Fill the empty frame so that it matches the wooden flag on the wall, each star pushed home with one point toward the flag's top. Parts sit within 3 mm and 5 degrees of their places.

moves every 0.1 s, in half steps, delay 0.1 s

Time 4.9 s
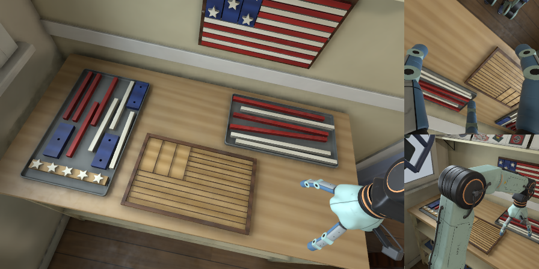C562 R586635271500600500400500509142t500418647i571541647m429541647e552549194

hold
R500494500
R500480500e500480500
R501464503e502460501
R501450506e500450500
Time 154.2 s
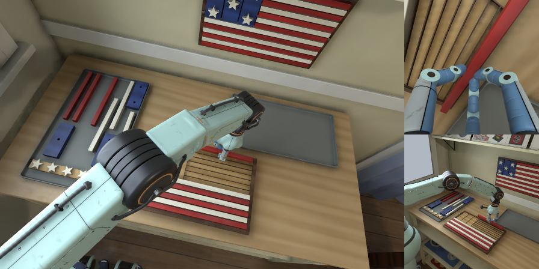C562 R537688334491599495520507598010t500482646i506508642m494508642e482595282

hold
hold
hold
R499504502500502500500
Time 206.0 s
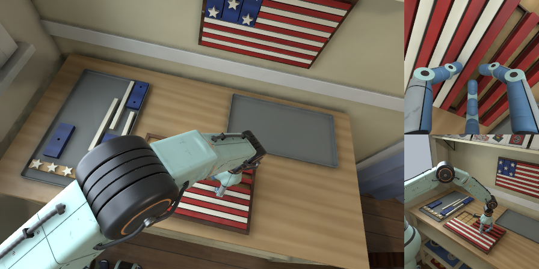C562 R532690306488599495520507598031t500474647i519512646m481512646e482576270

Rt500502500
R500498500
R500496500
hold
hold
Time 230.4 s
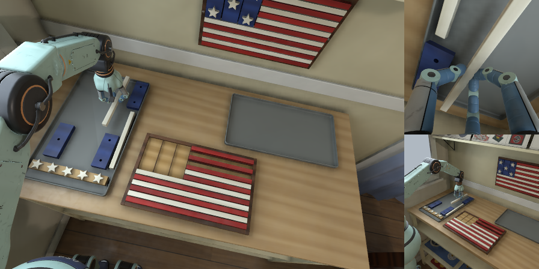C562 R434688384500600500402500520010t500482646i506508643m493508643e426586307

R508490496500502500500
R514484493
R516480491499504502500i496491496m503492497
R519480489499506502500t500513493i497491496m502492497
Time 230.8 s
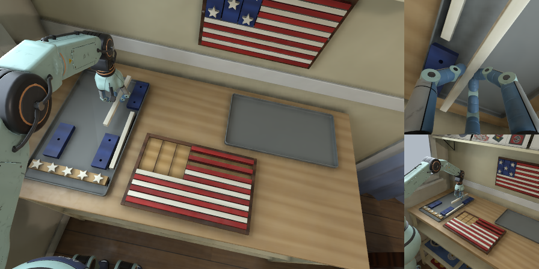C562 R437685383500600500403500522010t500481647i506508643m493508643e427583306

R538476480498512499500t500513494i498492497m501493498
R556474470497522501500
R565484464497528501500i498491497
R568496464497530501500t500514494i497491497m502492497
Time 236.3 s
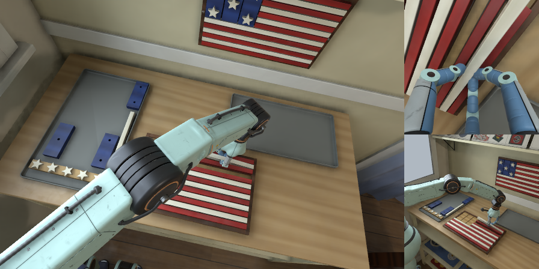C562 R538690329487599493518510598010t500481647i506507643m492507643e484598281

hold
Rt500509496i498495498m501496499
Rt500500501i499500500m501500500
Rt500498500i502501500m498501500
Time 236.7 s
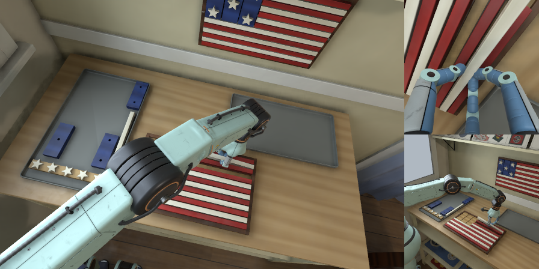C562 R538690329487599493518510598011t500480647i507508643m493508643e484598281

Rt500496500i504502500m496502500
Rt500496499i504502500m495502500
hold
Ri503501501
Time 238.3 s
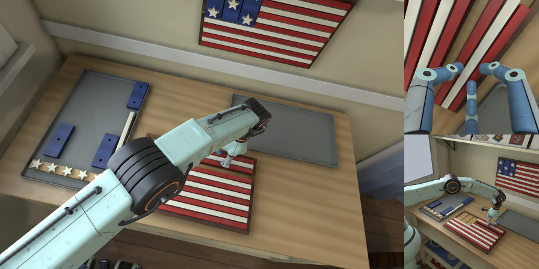C562 R538689329487599493518510598031t500476647i519512646m479512647e484597281

R484470499500496500500m501500500
R462464499503488499500i501500501
R460470499503486499500i502500501
R478486500
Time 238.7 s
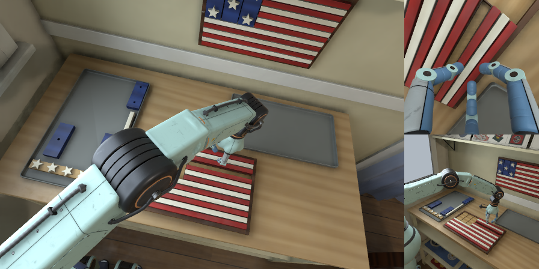C562 R532682329488599493512508599031t500476647i520512646m479512647e480586280

hold
hold
hold
R467500502500486500500t500488500i510506500m490505500
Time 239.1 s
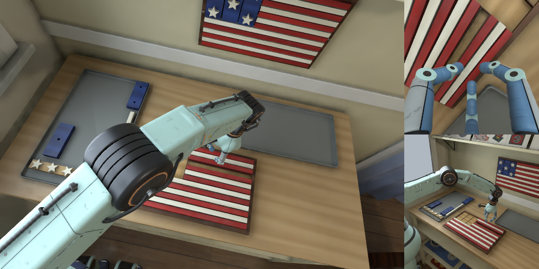C562 R531682329488599493511508599031t500476647i520511647m479512647e479585280

R436500503503472499500t500476500i521512500m480511500
R421498503504466498500t500478500m481511500
R420498501503466499500i513508500
R422500505503466499500
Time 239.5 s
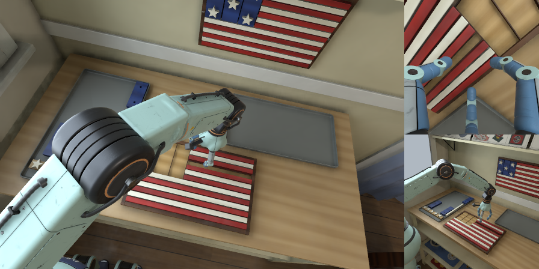C562 R516682329490599493488506599076t500453647i539523647m461523647e471574281

R422500508503466499500
R421500507503468499500
R418500503503468499500
R421500503503466499500
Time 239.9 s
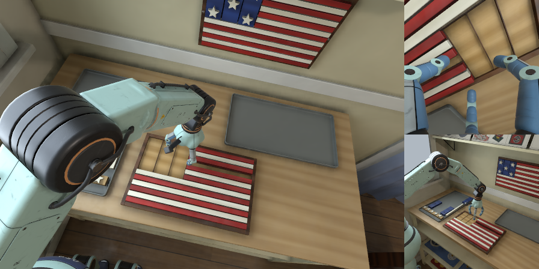C562 R499682331494600493463504593079t500452647i541524647m459524647e461565282

R422498505503466499500
R425498505502468501500
R423500504502468501500
R426500503504466501500
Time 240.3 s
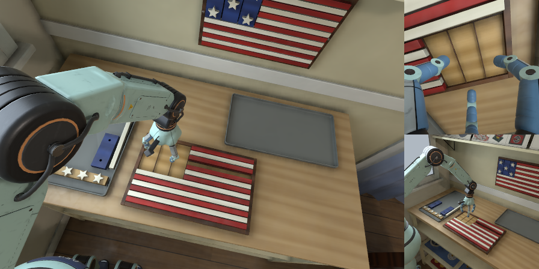C562 R481682332496600494441503581079t500452647i541524647m459524647e451559283

R426500503504466501500
R423500504503466499500
R422500505503468499500
R422500505503468499500
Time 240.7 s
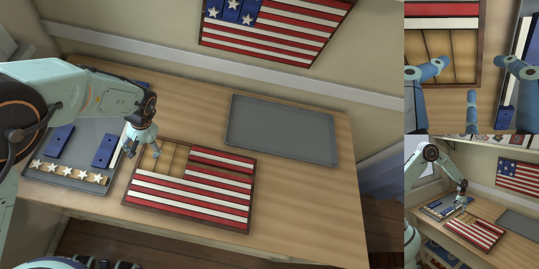C562 R465682333498600496422501563079t500452647i541524647m459524647e442555283

R421500503503468499500
R420500501504468501500
R421500503504466501500
R421500503503466499500
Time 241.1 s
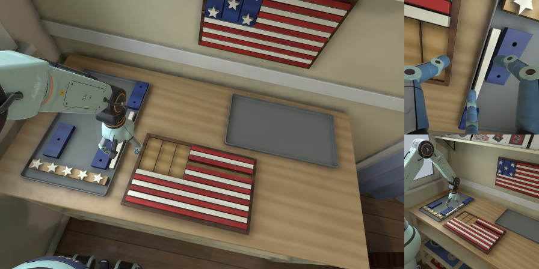C562 R447682333499600498409500541079t500452647i541524647m459524647e433551283

R421502503503468499500
R426518503502472501500
R437530504502480501500
R457528503502488501500
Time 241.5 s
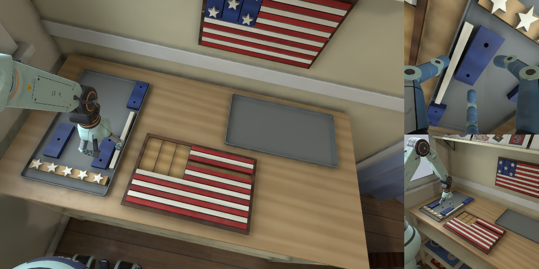C562 R431686334500600500402500522079t500452647i541524647m459524647e425552285

R480516501
R493508500
hold
hold
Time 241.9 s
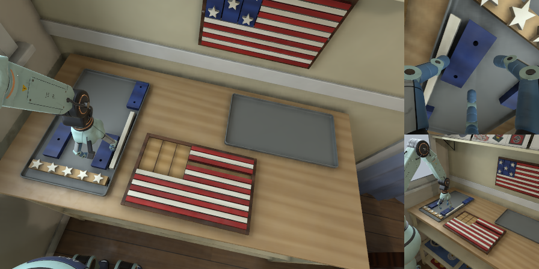C562 R428688334500600500402500520079t500452647i541524647m459524647e423553286

R500512500
R498526499500502500500
R498522499
R500512500
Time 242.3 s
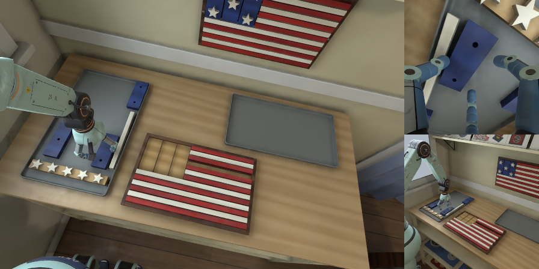C562 R428691334500600500402500521079t500452647i541524647m459524647e424555288

R498506499
R496504499
R494504501
R494506501
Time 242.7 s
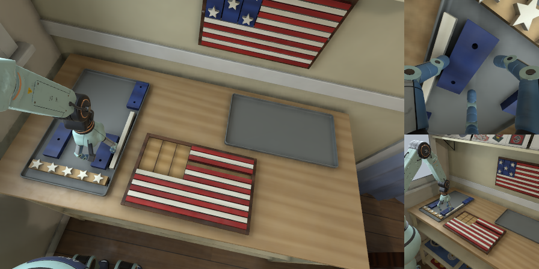C562 R428693334500600500402500521080t500451647i541524647m459524647e423556289

R492508502
R492510502
R494510501
R494508501
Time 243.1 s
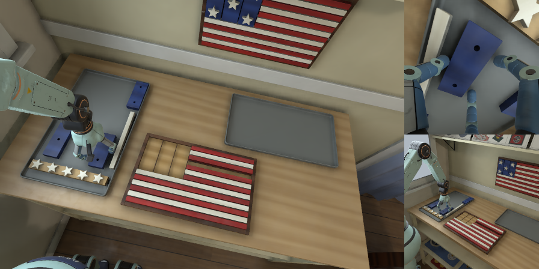C562 R426695335500600500402500521080t500452647i541524647m459524647e422557290

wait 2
R500500500
hold
Rt500505500i496497500m504497500
hold
Rt500505500i496497500m504497500
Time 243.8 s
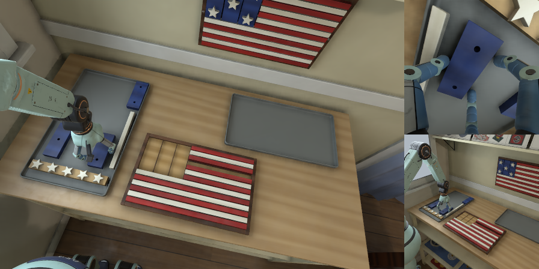C562 R426695335500600500402500521078t500453647i541524647m459523647e422558290

Rt500505500i495498500m505498500
Rt500503499i496498499m504498499
Rt500509498i488493497m512493497
Rt500516496i482488494m518488494
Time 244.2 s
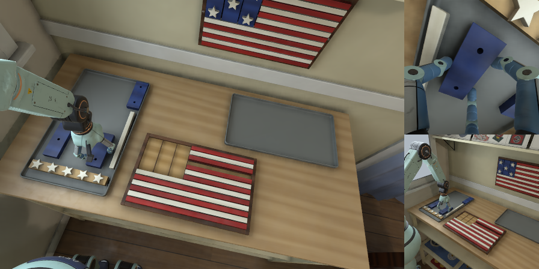C562 R426695335500600500402500521067t500457647i535521647m465521647e422558290

Rt500518496i482488494m518488494
Rt500522495i487487496m513487496
Rt500517496i498490499m502490499
Rt500513497i507491501m493491501
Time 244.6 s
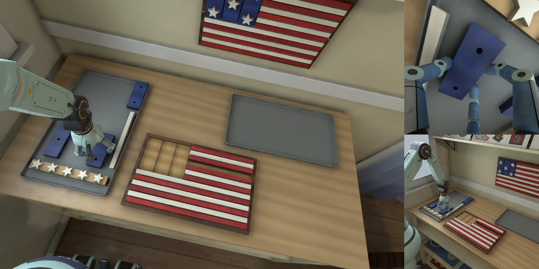C562 R426695335500600500402500521050t500458646i521518644m479519644e422558290

Rt500510498i509494501m491493501
Rt500508499i510496502m491496502
Rt500508499i507497501m493497501
Rt500507499i504497500m496498500
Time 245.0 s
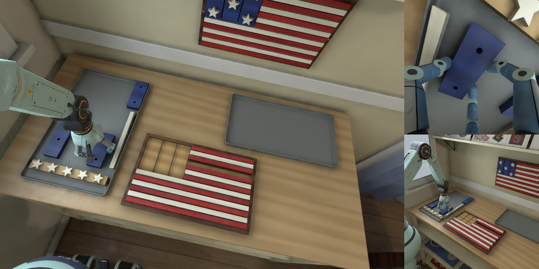C562 R426695335500600500402500521059t500457647i529519646m471519646e422558290

Rt500508499m497497500
R500494500t500510498i501494499m499494499
R498488499t500515497i496491498m504491498
R498484499t500516497i495489498m505489498
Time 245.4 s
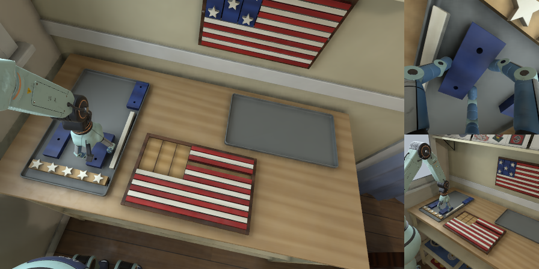C562 R425694335500600500402500521060t500457647i531519646m470519646e422557290

R500482500t500515497
R503478502t500514497i497490498m503490498
R506474502t500513498i499491499m501491499
R504482501t500512498i500492499m500492499
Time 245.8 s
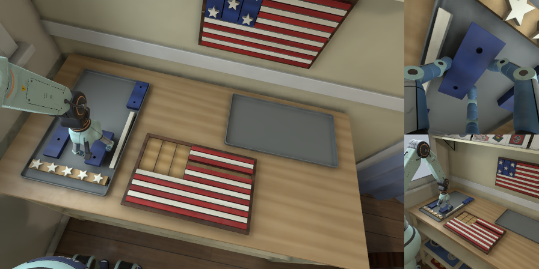C562 R426690335500600500402500521060t500457647i530518646m470519646e422555288

Rt500511498i500493499m500493499
hold
Ri500494499m500494499
R503498499t500512498i499493499m500493499
R518490498
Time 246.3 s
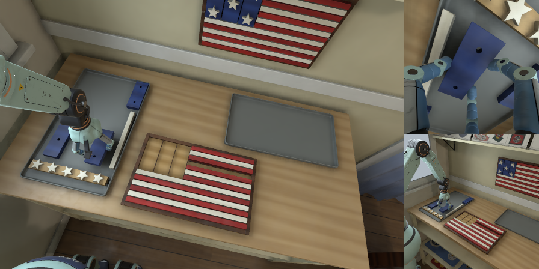C562 R426688335500600500402500521060t500457647i531518646m470519646e422554287

R537484496i499492499m501492499
R557486495
R570492492
R579498490498500499500
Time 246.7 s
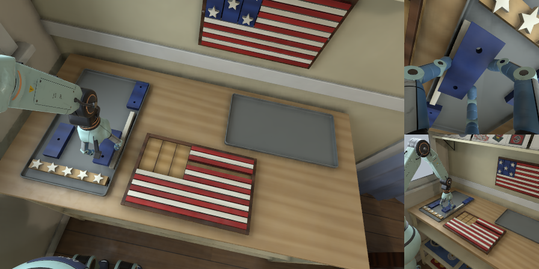C562 R438686334500600500402500521060t500456647i530518646m470518646e428552284

R580500491496500499500
R582502492
R586502490496502499500
R589500490496502499500
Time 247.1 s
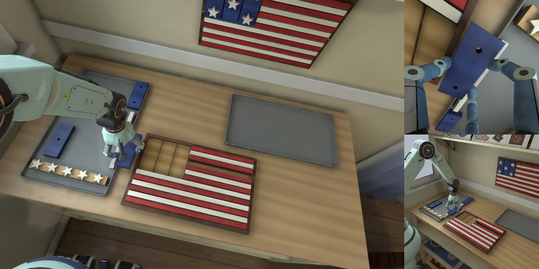C562 R456686332499600497402500521060t500456647i530518646m470518646e438554284

R588500491496500499500
R589502492496500499500
R588504491496500499500
R588504491496500499500
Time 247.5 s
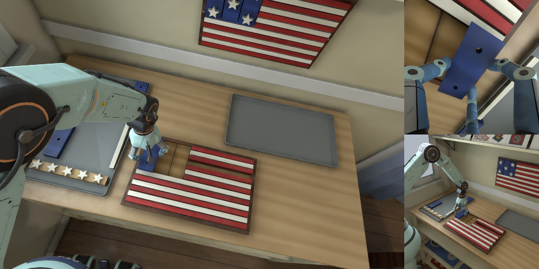C562 R474686330499600494402500521060t500456647i530518646m470518646e446557283

R585504492
R579510490498500499500
R569516491
R547516495
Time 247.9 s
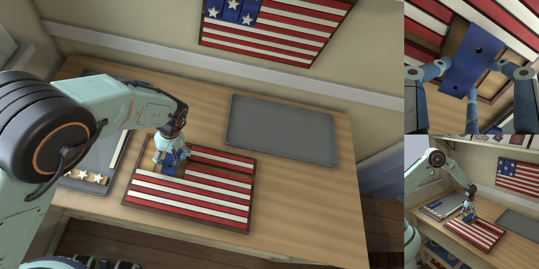C562 R493688327498600492402500521060t500456647i530518646m470518646e458564283

R523512498
hold
hold
R500500500
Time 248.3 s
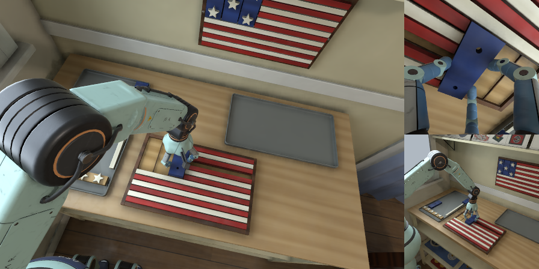C562 R496690327499600492402500521060t500456647i530518646m470518646e460566283

hold
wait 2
R497502501
R498504499503500499500
R500506500
